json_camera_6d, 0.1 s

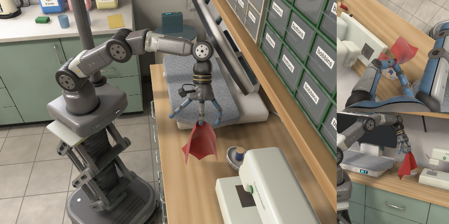R 108 31 938, 0 97 25, 9 -25 96, 0, tips 0 -5 122, 100 0 105, 0 7 122, -52 0 123. Camera 897, -3 -74 -67
{"arm": {"position": [0.108, 0.031, 0.938], "rotation": [-0.996, -0.025, 0.089, 0.093, -0.247, 0.965], "gripper": 0.000, "thumb": [0.000, -0.005, 0.122], "index": [0.100, 0.000, 0.105], "middle": [0.000, 0.007, 0.122], "ring": [-0.052, 0.000, 0.123]}}

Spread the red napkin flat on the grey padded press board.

{"arm": {"position": [0.108, 0.031, 0.938], "rotation": [-0.996, -0.025, 0.089, 0.093, -0.247, 0.965], "gripper": 0.000, "thumb": [0.000, -0.001, 0.119], "index": [0.099, 0.000, 0.106], "middle": [0.000, -0.001, 0.117], "ring": [-0.053, 0.000, 0.123]}}
